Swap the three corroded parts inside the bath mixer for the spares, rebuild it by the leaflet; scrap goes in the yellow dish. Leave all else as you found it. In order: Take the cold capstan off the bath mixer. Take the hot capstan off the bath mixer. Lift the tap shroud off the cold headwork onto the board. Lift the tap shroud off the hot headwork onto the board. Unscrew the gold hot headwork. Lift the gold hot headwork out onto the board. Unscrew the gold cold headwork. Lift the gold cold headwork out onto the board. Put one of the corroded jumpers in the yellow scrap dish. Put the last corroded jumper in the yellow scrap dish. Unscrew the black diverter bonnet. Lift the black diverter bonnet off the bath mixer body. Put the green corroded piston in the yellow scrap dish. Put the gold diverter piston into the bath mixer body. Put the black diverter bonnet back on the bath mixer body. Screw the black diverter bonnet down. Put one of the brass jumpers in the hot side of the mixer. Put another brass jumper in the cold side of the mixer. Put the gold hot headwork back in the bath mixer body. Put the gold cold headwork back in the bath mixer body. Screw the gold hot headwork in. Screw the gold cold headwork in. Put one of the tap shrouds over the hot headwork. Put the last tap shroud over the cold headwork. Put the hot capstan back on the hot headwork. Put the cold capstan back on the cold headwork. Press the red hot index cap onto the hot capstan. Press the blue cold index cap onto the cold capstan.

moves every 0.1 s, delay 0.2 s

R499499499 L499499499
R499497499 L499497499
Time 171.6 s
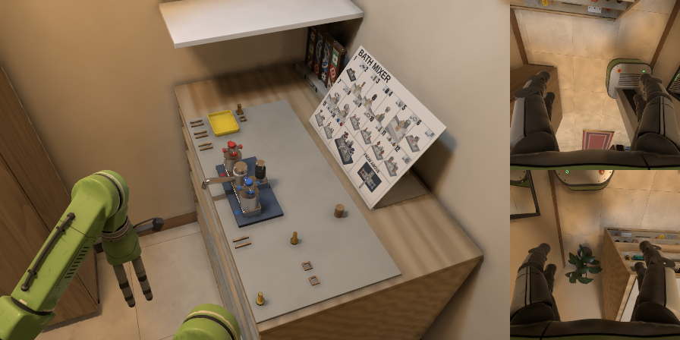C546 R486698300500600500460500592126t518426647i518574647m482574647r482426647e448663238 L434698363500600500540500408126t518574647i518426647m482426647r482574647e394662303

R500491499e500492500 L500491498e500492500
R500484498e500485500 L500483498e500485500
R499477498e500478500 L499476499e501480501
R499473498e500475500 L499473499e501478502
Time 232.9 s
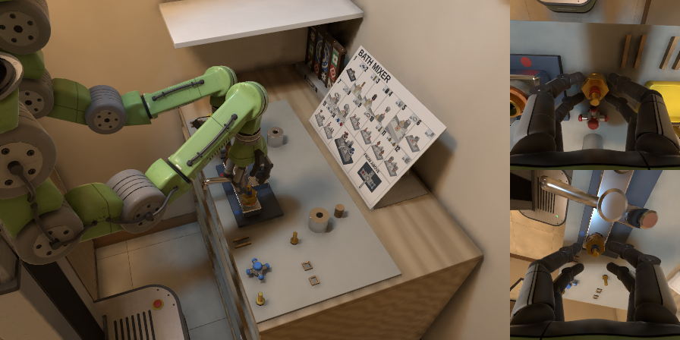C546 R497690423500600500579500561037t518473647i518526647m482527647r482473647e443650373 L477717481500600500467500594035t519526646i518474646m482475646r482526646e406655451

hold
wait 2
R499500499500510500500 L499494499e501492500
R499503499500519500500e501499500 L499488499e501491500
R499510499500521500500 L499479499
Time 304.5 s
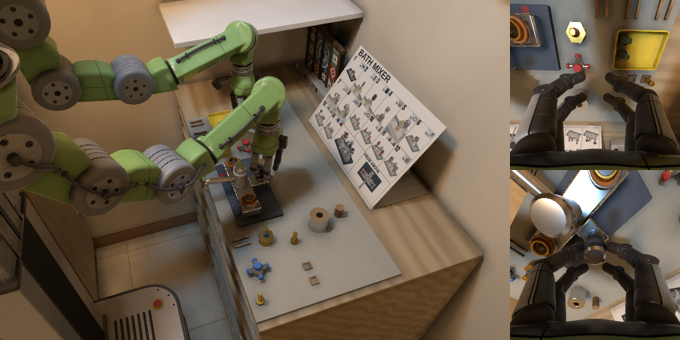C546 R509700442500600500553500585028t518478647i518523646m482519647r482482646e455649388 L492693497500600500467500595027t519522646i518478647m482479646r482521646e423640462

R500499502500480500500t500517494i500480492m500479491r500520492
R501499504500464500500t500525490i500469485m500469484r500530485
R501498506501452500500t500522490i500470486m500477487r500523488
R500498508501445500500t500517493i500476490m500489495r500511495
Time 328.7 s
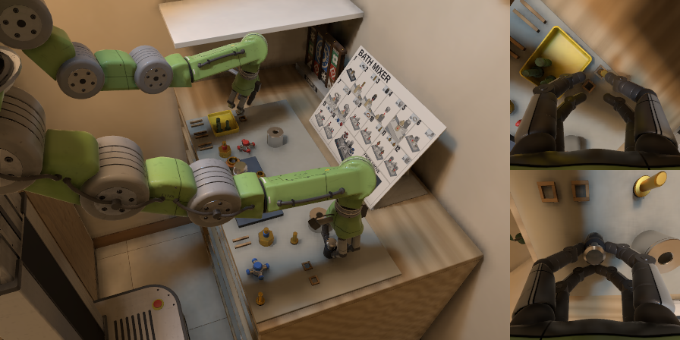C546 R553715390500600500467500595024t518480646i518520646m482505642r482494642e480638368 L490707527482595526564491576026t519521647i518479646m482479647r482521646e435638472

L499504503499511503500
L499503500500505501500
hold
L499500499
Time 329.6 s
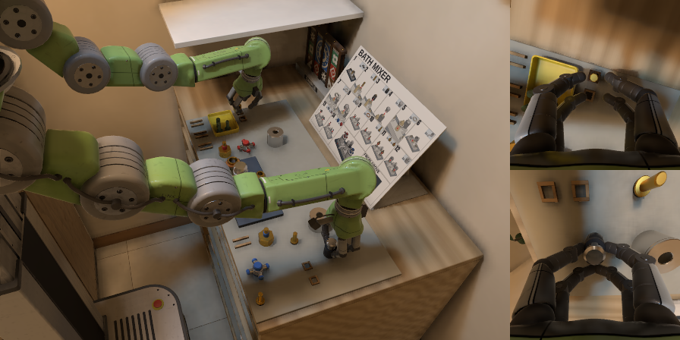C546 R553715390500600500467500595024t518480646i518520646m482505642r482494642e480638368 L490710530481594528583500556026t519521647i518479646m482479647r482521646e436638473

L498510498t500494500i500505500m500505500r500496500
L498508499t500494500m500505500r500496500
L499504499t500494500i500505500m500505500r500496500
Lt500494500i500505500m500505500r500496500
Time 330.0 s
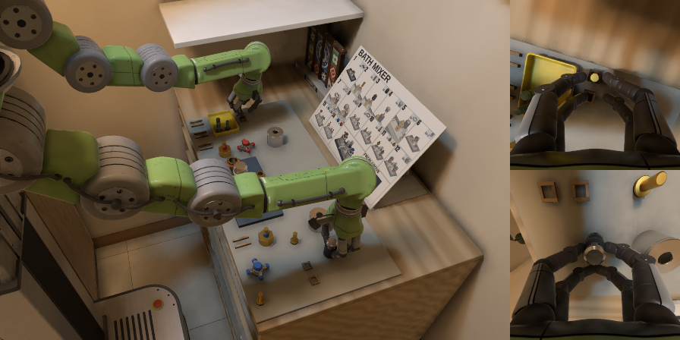C546 R553715390500600500467500595024t518480646i518520646m482505642r482494642e480638368 L490714530480594528583500556018t519516647i518482646m482483647r482519646e437639473

Lt500494500i500505500m500505500r500496500
Lt500499500i500501500m500505500r500496500
Lm500505500r500495500
Lt500500499i500500499m500505500
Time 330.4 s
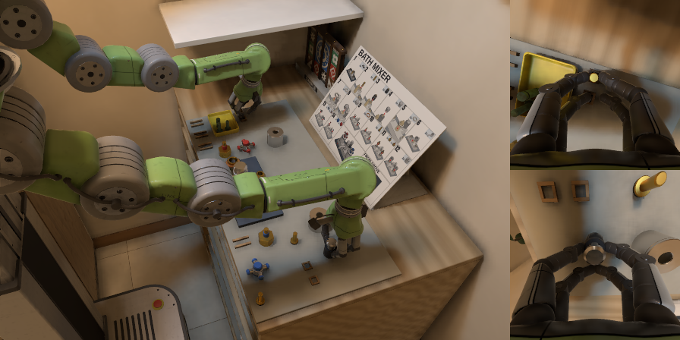C546 R553715390500600500467500595024t518480646i518520646m482505642r482494642e480638368 L490714530481594528583500556011t519511648i518485647m482488647r482514646e437639473

Lm500505500r500495500
Lm500505500r500495500
Lr500495500
Lr500495500
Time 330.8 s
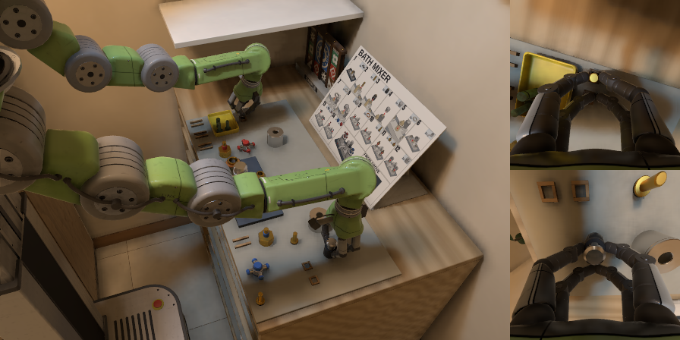C546 R553715390500600500467500595024t518480646i518520646m482505642r482494642e480638368 L490715530481594528583500556012t519512647i518484647m482494647r482509647e437639473

Lt500494498i500507498m500508496r500493497
Lt500489495i500515494m500515491r500486492
Lt500486493i500520491m500521488r500481489
L499494499t500487494r500482490
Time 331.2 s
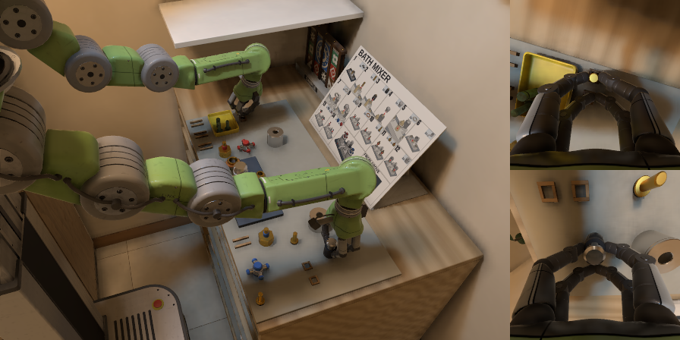C546 R553715390500600500467500595024t518480646i518520646m482505642r482494642e480638368 L490715530481594528583500556009t519510646i518485646m482495646r482507646e437639473

L499489498
L499480496500499500500i500519492
L500473493500498500500
L502467485500497500500
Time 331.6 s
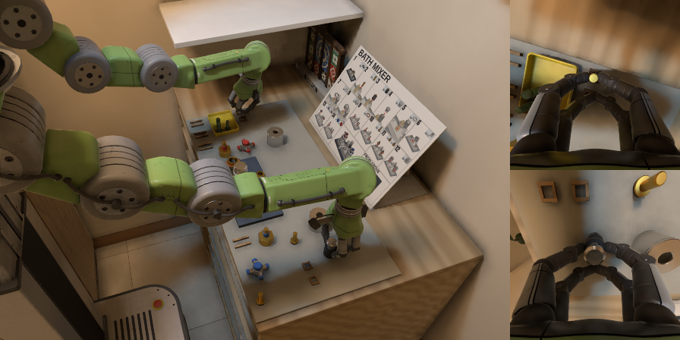C546 R553715390500600500467500595024t518480646i518520646m482505642r482494642e480638368 L490710529481594528583500556008t519510646i518486646m482496646r482506646e436639473

L504467476500496500500
L506472466500494501500
L508479458500493501500e508493484
L510487452499492501500e509494482
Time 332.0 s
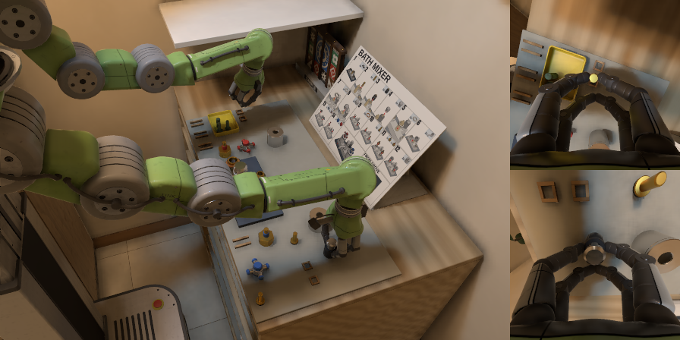C546 R553715390500600500467500595024t518480646i518520646m482505642r482494642e480638368 L492697520480594528579499561008t519510646i518486646m482496646r482506646e436636468

L511493448499491500500
L511496446499490500500
L510497444500490501500
L511497444500490501500
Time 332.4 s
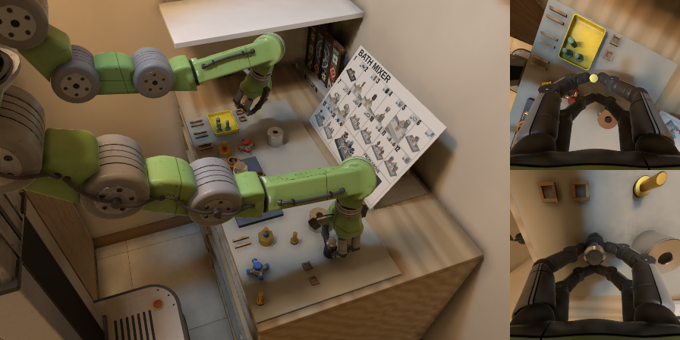C546 R553715390500600500467500595024t518480646i518520646m482505642r482494642e480637368 L497694499477594525571499570008t519510646i518486646m482496646r482506646e438634459

L511498444499490500500
L511498444499490500500
L511497445499490500500
L511498445499490500500
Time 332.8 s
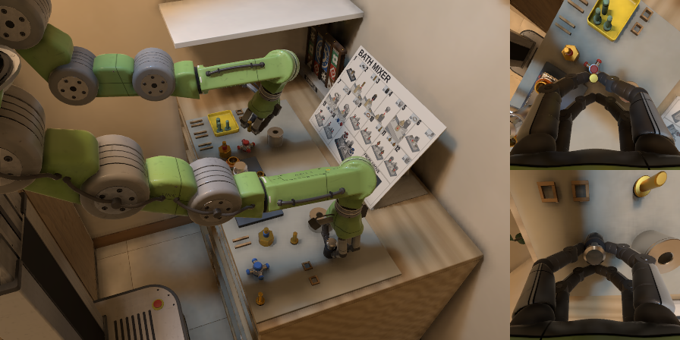C546 R553715390500600500467500595024t518480646i518520646m482505642r482494642e480637368 L502693475473594521560499580008t519510646i518486646m482496646r482506646e442629450

Re502496501 L510499447499491500500e517491480
L509500451499491500500e517493481
Re502497501 L507502457499492500500e515496483
L505505469499494500500e512500488
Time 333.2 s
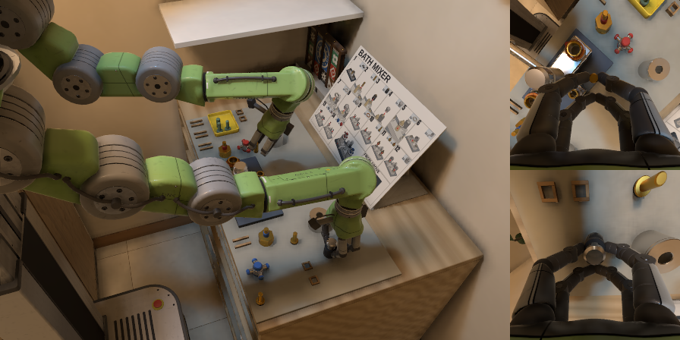C546 R553715390500600500467500595024t518480646i518520646m482505642r482494642e480637368 L507693453470594517549500587008t519510646i518486646m482496646r482506646e449624442

Re502500500 L503506481e508502492
L500506491500499500500
L499503497500499499500
L498503500
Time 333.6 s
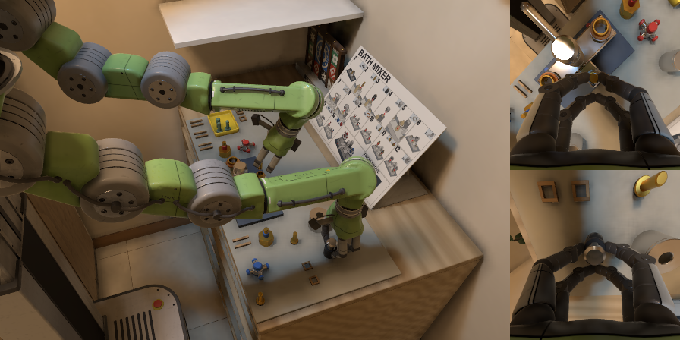C546 R553715390500600500467500595024t518480646i518520646m482505642r482494642e480638368 L509695443469594515544500590008t519510646i518486646m482496646r482506646e452624438

L498501501
L498501501
hold
hold
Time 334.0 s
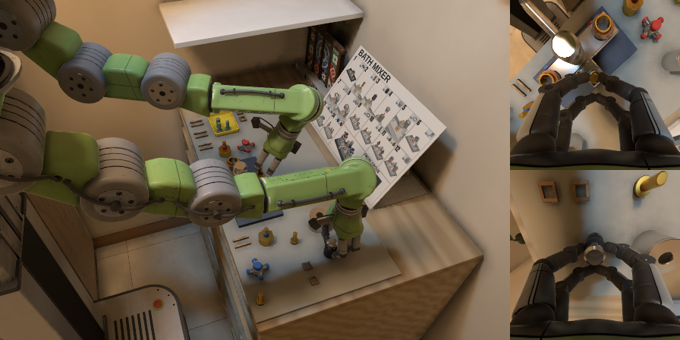C546 R553715390500600500467500595024t518480646i518520646m482505642r482494642e480638368 L509697443469594515543500590008t519510646i518486646m482496646r482506646e452625438

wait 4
L497499501
hold
hold
hold
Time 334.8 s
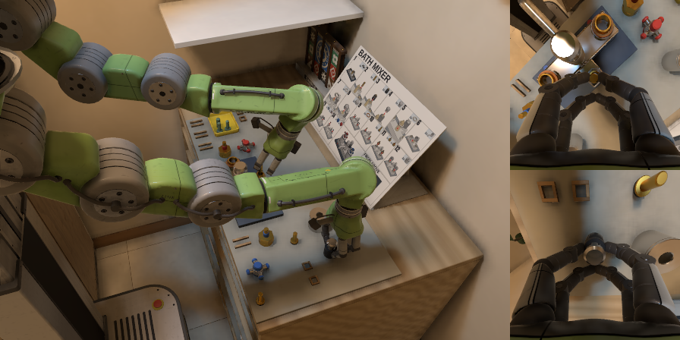C546 R553715390500600500467500595024t518480646i518520646m482505642r482494642e480638368 L509697443469594515543500590008t519510646i518486646m482496646r482506646e451626438

L498502501
L498506502
L498513502
L498518501
L498515500
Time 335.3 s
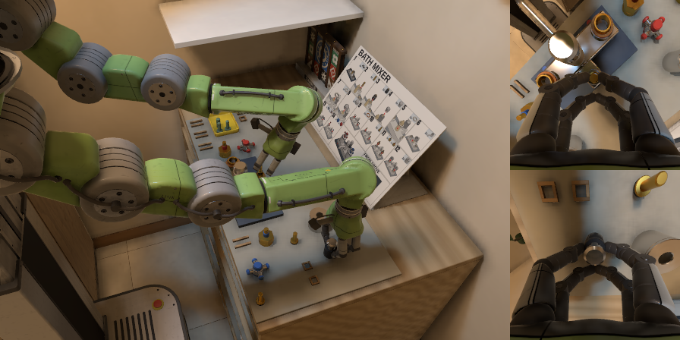C546 R553715390500600500467500595024t518480646i518520646m482505642r482494642e480638368 L509699444469594515543500590008t519510646i518486646m482496646r482506646e452627438

L499508500
L498504500
hold
hold
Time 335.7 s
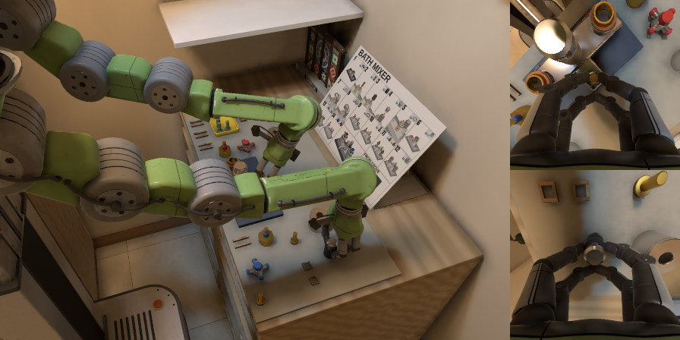C546 R553715390500600500467500595024t518480646i518520646m482505642r482494642e480638368 L509705444469594515543500590008t519510646i518486646m482496646r482506646e452628438

hold
Lt500494498i500510497m500510496r500491496
L498498501t500501500i500501500m500501500r500499500
Li500499500m500499500r500501500
R498498499 Lt500501500i500499500m500499500r500501500
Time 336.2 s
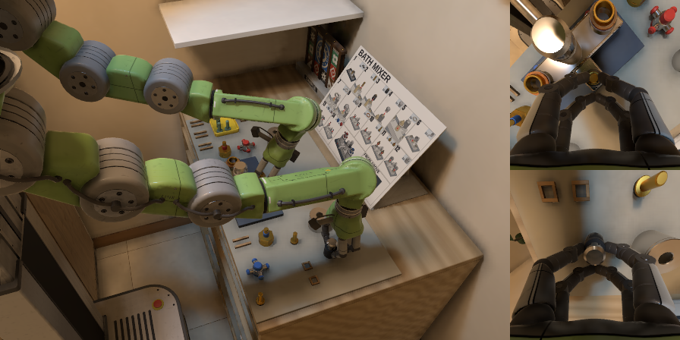C546 R553715390500600500467500595024t518480646i518520646m482505642r482494642e480638368 L509705444469594515543500590009t519510646i518485646m482495646r482507646e452628438

R498495500 Lt500502499i500498499m500498499r500502499
R498490501 L498498500i500498499m500498499r500502499
R497480503500499500500 L497494500t500508500i500491500m500487500r500511500
R494473505499497500500 L497489501t500503501i500496501m500491501r500506501
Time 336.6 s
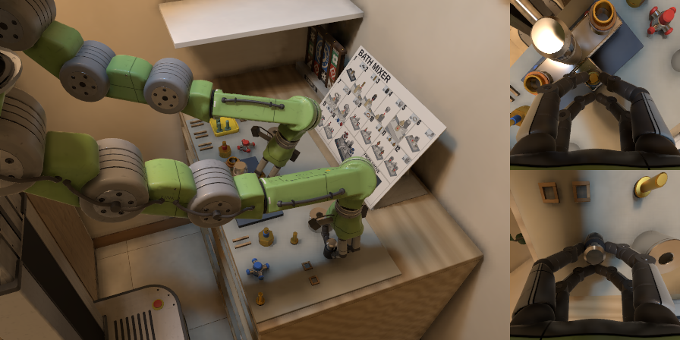C546 R553713390500600500468500595024t518480646i518520646m482505642r482494642e480638368 L509704444469594515543500590014t519513646i518483646m482493646r482509646e452628438

R490467510499495500500 L496479502t500507501i500492501m500488501r500510501
R485466516500493500500 L495471505499499499500t500509500i500491500m500488500r500511500
R479469525500489500500 L491466511499496498500i500493500
R473475533500485500500 L486465519499492498500t500505500i500497500r500506500
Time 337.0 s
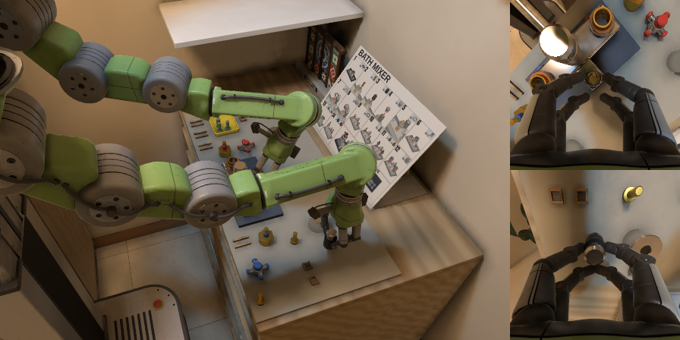C546 R551703393500600500463500593024t518480646i518520646m482505642r482494642e476640369 L509698444470594515543500590028t519519647i518476647m482482647r482518647e450626439

R469482539500482501500 L479470529498488496500i500502500
R466488543499480501500 L474479537497484494500i500503500e471503521
R464492545499480501500e485505520 L469490543498481493500e484504514
R462494546500479500500 L465499548498479492500e462512522
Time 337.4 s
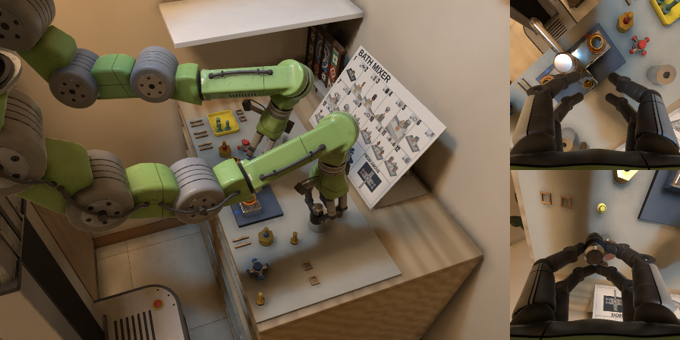C546 R540694407500600500443500582024t518480646i518520646m482505642r482494642e469641375 L503685453474596509531500595038t519526647i518472646m482474647r482526646e439624445

R462495545500479501500 L462507549499478491500e457521519
R463493545501479501500 L462508548500478491500e459521515
R463496542501479501500 L462512546501478492500
R464496541500480500500 L465513543501479492500
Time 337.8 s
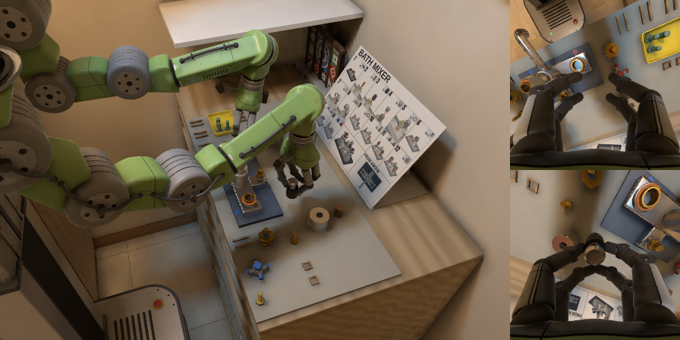C546 R524691427500600499420501560024t518480646i518520646m482505642r482494642e462643384 L489685473486599500500500600037t519526647i518474646m482474647r482526647e421631453

R468498537500482500500 L471513535502483493500
R473502531501485500500 L478512526502487494500
R481505521501489500500 L486509514502492497500
R489506512500493501500 L493505506501496499500
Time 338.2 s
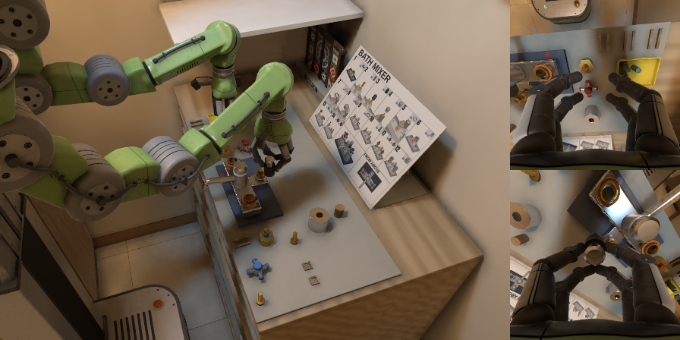C546 R510690444500600499407501536024t518480646i518520646m482505642r482494642e456642391 L475691490498600499473501596037t519526647i518474646m482474647r482526647e408638455

R495504505
R499503501
hold
R499501499501500499500
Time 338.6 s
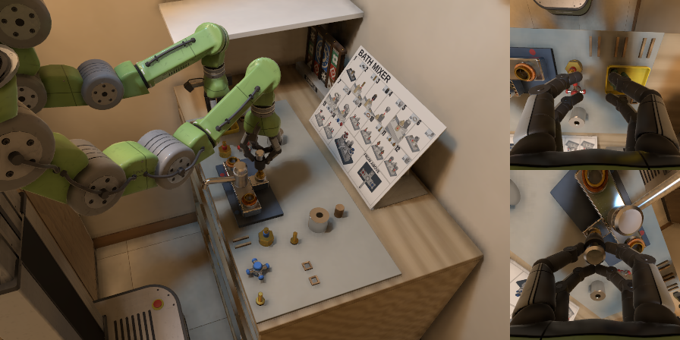C546 R506693450500600499404500527024t518480646i518520646m482505642r482494642e455642393 L473693493500600499467501594037t519526647i518474646m482474647r482526647e406639455

hold
hold
hold
hold
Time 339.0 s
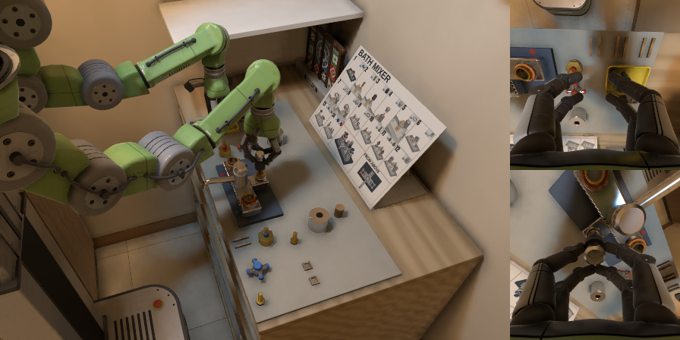C546 R506693450500600500404500527024t518480646i518520646m482505642r482494642e455643393 L473693493500600500467500595037t519526647i518474646m482474647r482526647e406639455

hold
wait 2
L500499497
hold
hold
